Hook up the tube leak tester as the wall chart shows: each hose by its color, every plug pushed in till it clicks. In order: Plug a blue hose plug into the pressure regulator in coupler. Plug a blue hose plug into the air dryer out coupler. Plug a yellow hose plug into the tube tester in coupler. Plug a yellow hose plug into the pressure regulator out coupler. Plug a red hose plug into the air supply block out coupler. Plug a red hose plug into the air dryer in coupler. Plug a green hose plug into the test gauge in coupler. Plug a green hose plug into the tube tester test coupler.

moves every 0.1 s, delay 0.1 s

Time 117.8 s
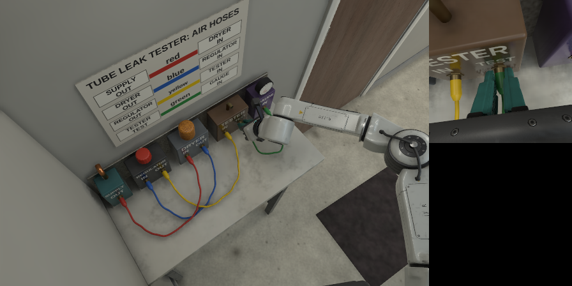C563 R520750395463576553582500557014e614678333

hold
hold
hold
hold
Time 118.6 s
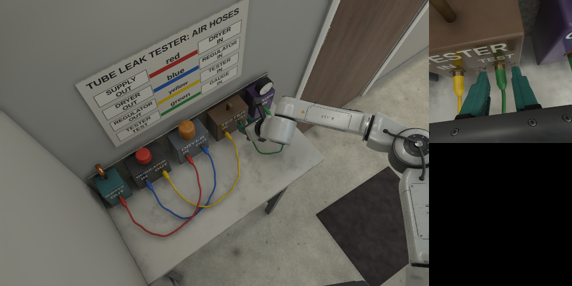C563 R522747393463576553582500557033e615676333

R514470479
R516470477500500499525
R516469477
R515468477500500500518e519471488
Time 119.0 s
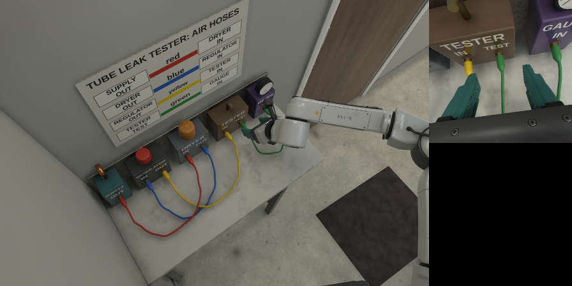C563 R528735384464576553582499557068e623665330

R516469478e521476488
R516469479499500500511e524487489
R515471481e524496491
R512474483500500500504e521501493
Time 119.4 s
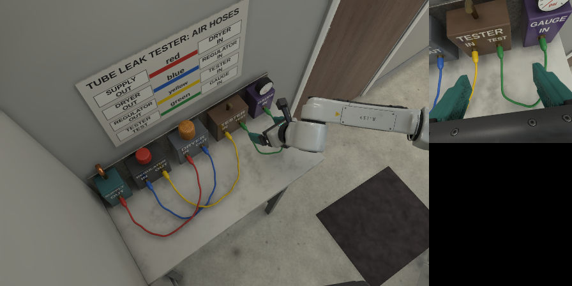C563 R535722375463576553582500557090e633656325

R509480488e515501495
R505487492e508499497
R502494496
hold
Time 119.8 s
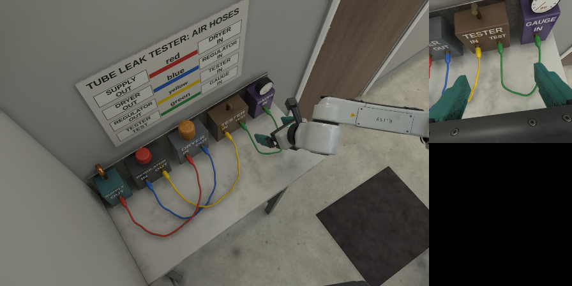C563 R538714370463576553582500557094e639656323

hold
hold
hold
hold
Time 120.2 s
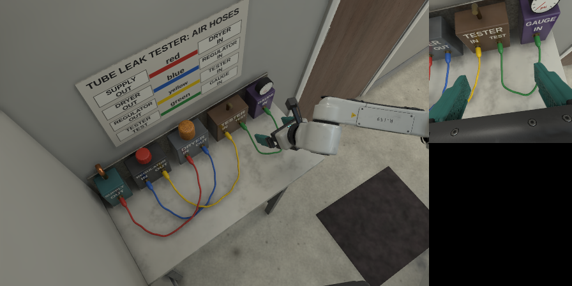C563 R538714370463576553582500557094e639656322

hold
hold
hold
hold
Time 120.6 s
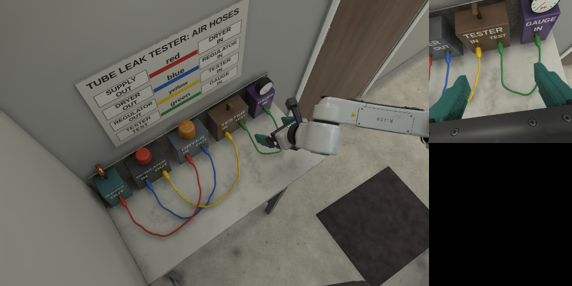C563 R538714370463576553582500557094e639656322

done
